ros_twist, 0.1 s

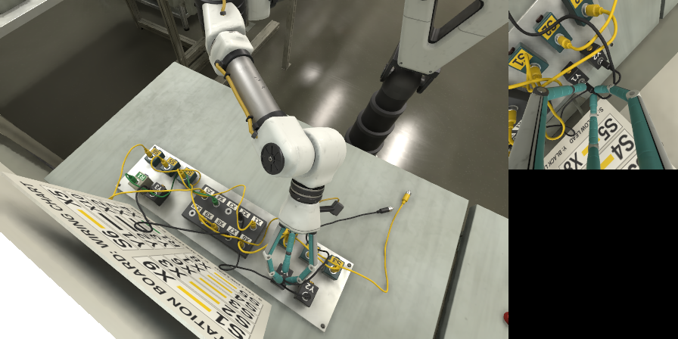R 711 -108 103, 62 15 -77, 75 17 63, 15, tips 0 -22 199, 8 4 200, -8 5 201. Base. Camera 771 -139 688, -40 -22 -89, -46 89 -2

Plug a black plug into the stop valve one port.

twist: {linear: {x: 0.000, y: 0.001, z: -0.005}, angular: {x: 0.00, y: 0.00, z: 0.00}}
gripper: {position: 0.000}
thumb: {thumb_x: 0.000, thumb_y: 0.000, thumb_z: 0.000}
index: {index_x: 0.000, index_y: 0.000, index_z: 0.000}
middle: {middle_x: 0.000, middle_y: 0.000, middle_z: 0.000}
cmd_vel: {linear: {x: 0.000, y: 0.000}, angular: {z: 0.00}}
